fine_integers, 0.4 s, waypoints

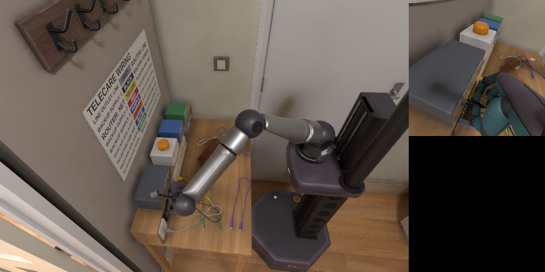R 662 244 954, 43 2 -90, 5 -100 1, 1, tips 17 35 106, 21 56 109, 6 45 62, -10 43 56, -22 42 51. Base. Camera 394 685 1845, 14 -67 -73, -99 -13 -6
66157,24395,95385,-30562,-784,-6967,51,1685,3496,10629,2137,5590,10912,639,4504,6232,-972,4342,5553,-2171,4161,5051,0,0,0

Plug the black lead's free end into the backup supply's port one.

67025,24910,95718,-30479,-896,-7012,19,2025,5446,9379,2265,3696,9563,640,4480,6255,-998,4293,5559,-2127,4143,5069,2,4,4
